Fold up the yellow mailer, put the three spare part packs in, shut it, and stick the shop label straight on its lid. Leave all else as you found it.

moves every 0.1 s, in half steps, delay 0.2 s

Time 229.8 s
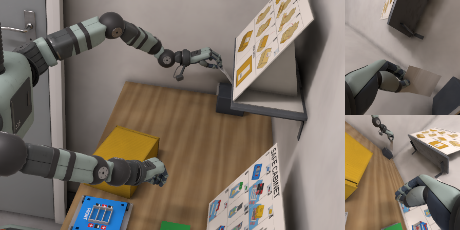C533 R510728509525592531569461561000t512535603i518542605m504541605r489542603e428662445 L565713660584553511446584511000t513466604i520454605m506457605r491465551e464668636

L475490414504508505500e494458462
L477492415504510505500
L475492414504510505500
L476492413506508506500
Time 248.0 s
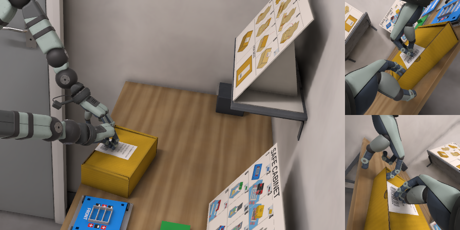C533 R475739561526592530571461559000t512545602i520539603m503541604r489542603e399675488 L465740581517598494407518533051t512492604i520430605m505429605r491466555e395646623

R507508493i501501501 Lm500502501
Rm500500501
Rt497493502
Ri501501501 Lm500503500
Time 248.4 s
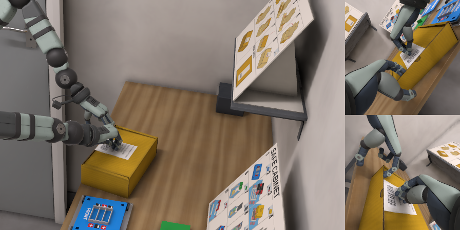C533 R476739560526592530570461559000t513544602i520539604m504540604r489542603e399676488 L464740581517598493408519533051t512492604i520430605m505428606r491466555e395646623

R498504496t496493501
R489490502m499500501
R482474510t496493501
R474474514i501502501
R470490514m500501500 L494504501
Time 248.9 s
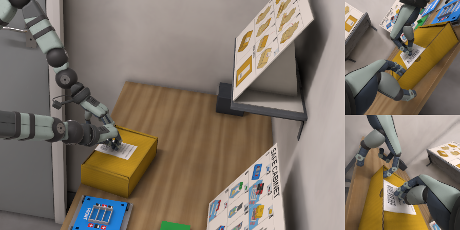C533 R475738561525592530571461559000t512544601i521539604m503540605r489542603e398673488 L465740581517598493408519533050t512492604i520430605m505430605r491466555e395646623

R475504512i502502501
R481512511
R490514505
R497512501t496494502
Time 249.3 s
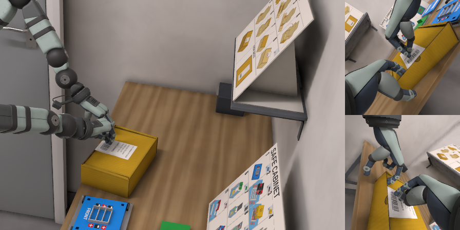C533 R470736564526592530571461559000t512543601i521539604m503540605r489542603e397671488 L465740581518598493408519533050t512492604i520430605m505429605r491466555e395646623

R501510498
R502510497
R503508495
R506508494
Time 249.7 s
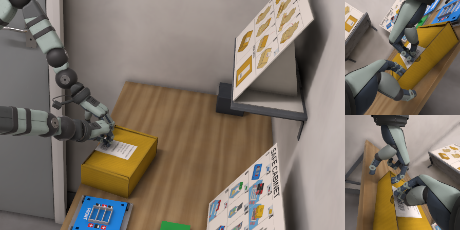C533 R470739565526592530571461559000t512542601i522540605m503540604r489542603e398672488 L465740581518598493408519533050t512492604i520430605m505429605r491466555e395646623

R509510494
R509510494
Lm500503500
R501510496i500501500
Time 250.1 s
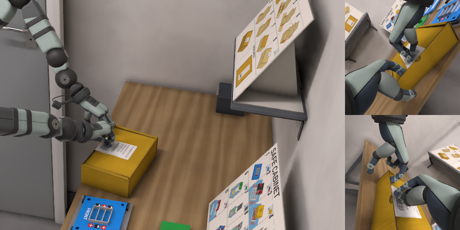C533 R471739564526592530570460559000t512542601i522540605m503539604r489542603e398673489 L465740582518598493408519533050t512492604i520430605m505429605r491466555e395646623

hold
Lm500504500
R503506495
R518490488
R536472481
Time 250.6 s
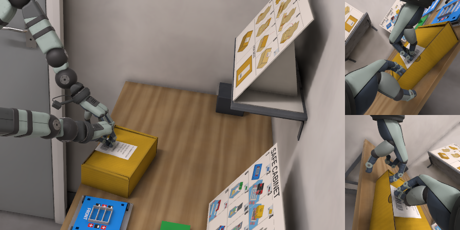C533 R472739564526592530571461559000t512542601i522540604m503540604r489542603e398673489 L465740582518598493408519533050t512492604i520430605m506429605r491466555e395646623

R550470478
R557484475 L497502501
R557504475 Lm499503500
R556514477
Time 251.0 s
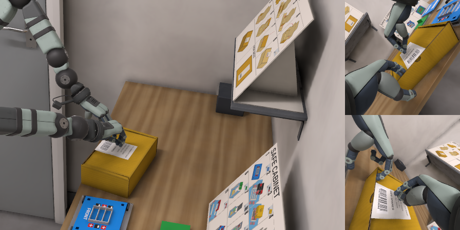C533 R482735559525592530571461559000t512542601i522540604m503540605r489542603e399676491 L465740581518598493408519533050t512492604i520430605m506430605r491466555e395646623

R533516486
R512514493
R502512497 Lm500501501
R501512498
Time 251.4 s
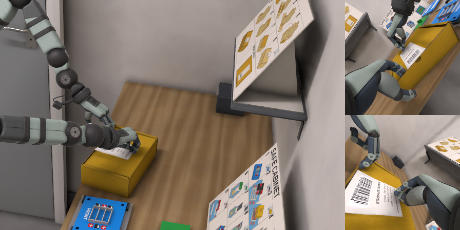C533 R491738556525592530571461559000t512542601i522540604m503540605r489542603e401684495 L465740581517598493408519533050t512492604i520430605m505430605r491466555e395646623

R502510497 L497502501
R506510494
R509510494
R509510494
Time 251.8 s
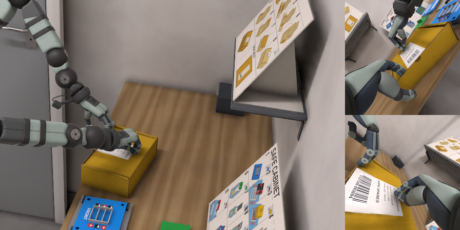C533 R492739556526592530570461559000t512542601i522540604m503539604r489542603e401686496 L465740582517598493408519533050t512492604i520430605m505429606r491466555e395646623

R508510491t496494501
R508510491
R507512493
R507512493
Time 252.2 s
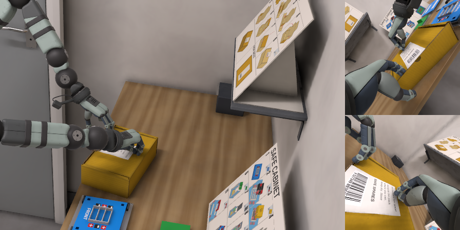C533 R494739555526592530570461559000t512542601i522540604m503539603r489542603e401689498 L465740582517598493408519533050t512492604i520430605m505429606r491466555e395646623

R504512493 Lm499502499
hold
hold
hold
